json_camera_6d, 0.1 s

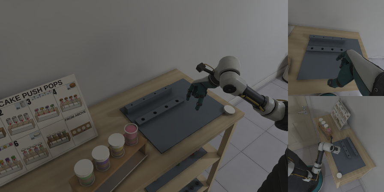R 210 27 953, -30 89 34, -25 -42 87, 50, tips 15 2 124, 15 91 125, 6 43 74, -10 40 66, -22 39 60. Base. Camera 803, 1 -76 -65
{"arm": {"position": [0.210, 0.027, 0.953], "rotation": [-0.920, -0.174, -0.350, -0.253, -0.417, 0.873], "gripper": 0.050, "thumb": [0.015, 0.002, 0.124], "index": [0.015, 0.091, 0.125], "middle": [0.006, 0.043, 0.074], "ring": [-0.010, 0.040, 0.066], "little": [-0.022, 0.039, 0.060]}, "base": [0.000, 0.000, 0.000]}

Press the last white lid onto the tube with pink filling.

{"arm": {"position": [0.251, 0.022, 0.978], "rotation": [-0.947, -0.253, -0.199, -0.068, -0.447, 0.892], "gripper": 0.050, "thumb": [0.015, 0.002, 0.124], "index": [0.015, 0.091, 0.125], "middle": [0.006, 0.043, 0.074], "ring": [-0.010, 0.040, 0.066], "little": [-0.021, 0.039, 0.060]}, "base": [0.000, 0.000, 0.000]}
